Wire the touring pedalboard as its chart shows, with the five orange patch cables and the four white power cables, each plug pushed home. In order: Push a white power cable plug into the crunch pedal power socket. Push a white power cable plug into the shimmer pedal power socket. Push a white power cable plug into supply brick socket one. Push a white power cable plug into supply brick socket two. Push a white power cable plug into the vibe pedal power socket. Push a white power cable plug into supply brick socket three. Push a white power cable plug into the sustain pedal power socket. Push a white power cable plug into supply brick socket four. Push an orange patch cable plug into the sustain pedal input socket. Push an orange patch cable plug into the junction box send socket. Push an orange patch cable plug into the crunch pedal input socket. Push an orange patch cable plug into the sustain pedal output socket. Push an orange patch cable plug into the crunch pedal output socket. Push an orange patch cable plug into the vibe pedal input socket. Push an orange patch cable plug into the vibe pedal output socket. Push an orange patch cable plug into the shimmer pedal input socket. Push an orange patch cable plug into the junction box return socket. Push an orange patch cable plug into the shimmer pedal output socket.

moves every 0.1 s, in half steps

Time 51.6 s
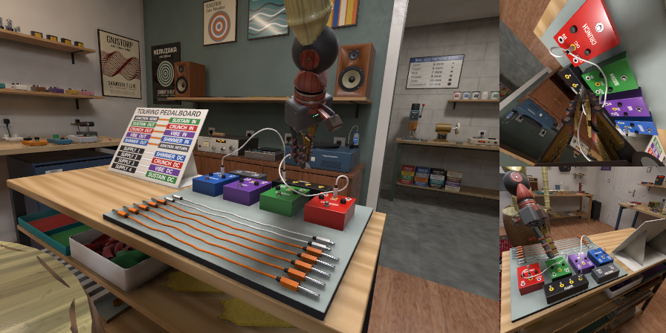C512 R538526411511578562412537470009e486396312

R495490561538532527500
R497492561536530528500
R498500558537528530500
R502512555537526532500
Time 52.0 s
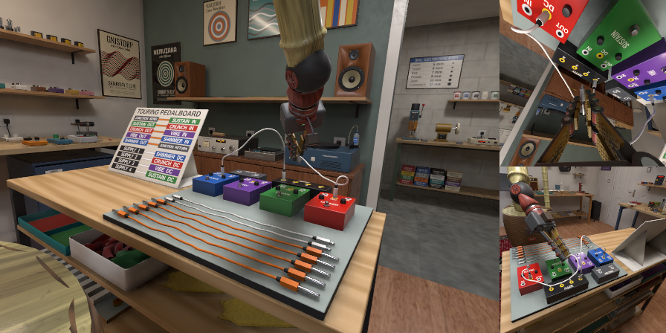C512 R537525425512562578402521499009e487403316

R511528549535522530500
R517540541530518527500
R513548528521510517500
R506546515510504508500
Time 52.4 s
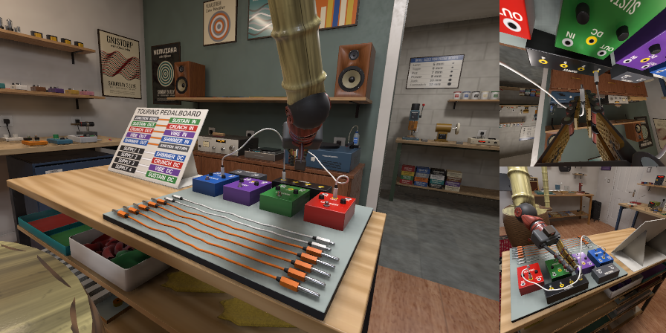C512 R539533434512548587401501514009e492416323

R501532506
R500516500
R500508498
R501506498
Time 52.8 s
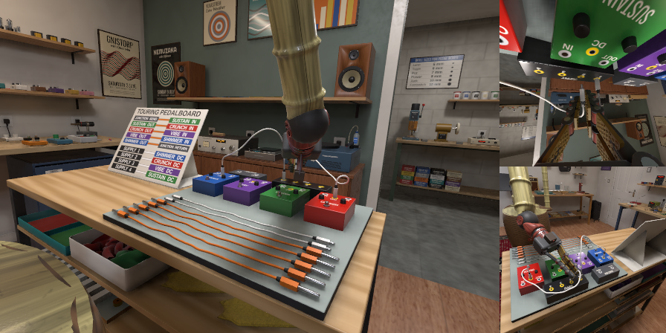C512 R539537435512547588401500514009e494420325

hold
hold
R500500498
hold
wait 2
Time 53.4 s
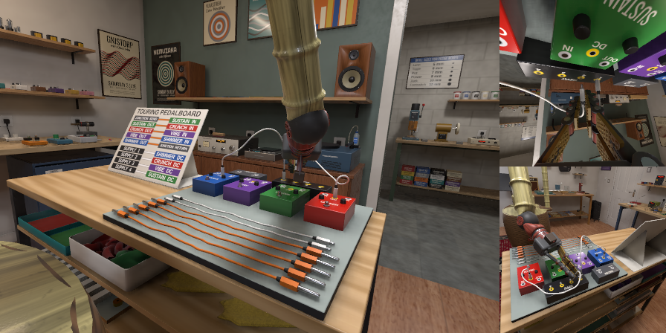C512 R539538436512547588401500514009e494420326

R501506498
R500512500
R500514500
R500512500
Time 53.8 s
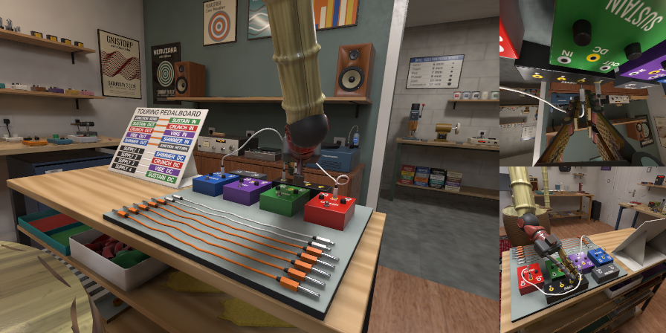C512 R539540436512547588401500514009e495422326

R500510498
R499510496
R499510496
R499508496
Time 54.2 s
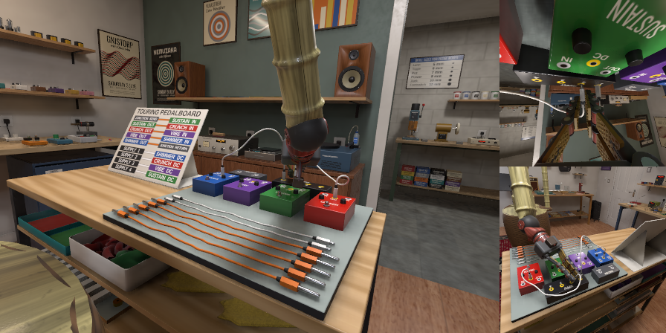C512 R539541436512546588401500514009e495423327

R498510492
R497510488
R497508482
R496506476
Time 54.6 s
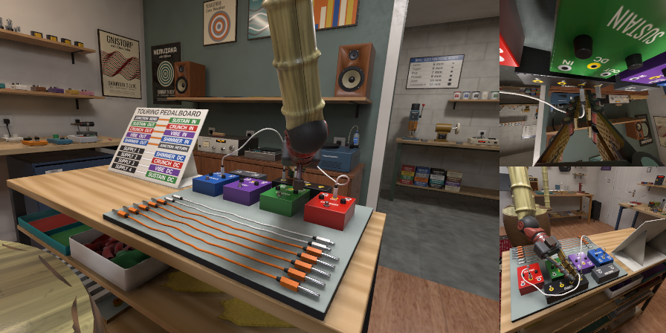C512 R539542435513546588401500514010e495423327

R495508474
R496508478
R497508482
R497508488
